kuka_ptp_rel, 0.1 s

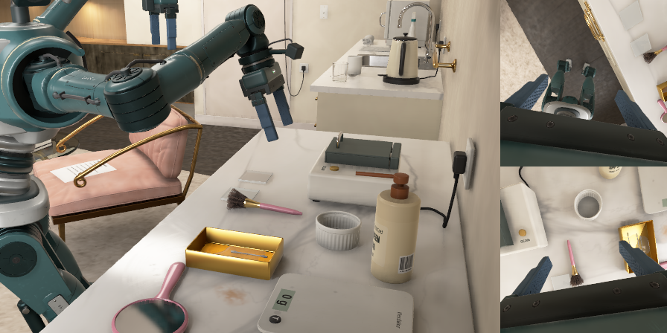R joints 101 78 -81 107 -101 102 -109, 438 -447 1130, 25 -24 -94, -71 -71 -1, 110. L joints 135 11 -97 89 -46 94 -104, 352 -15 1255, 0 0 -100, 0 -100 0, 110. Torso joints 435. Camera -92 -1333 1410, 44 84 -33, 89 -46 0

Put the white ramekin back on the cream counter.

R: PTP_REL {A1 0.39, A2 0.03, A3 -0.47, A4 -0.01, A5 0.06, A6 -0.12, A7 0.00}
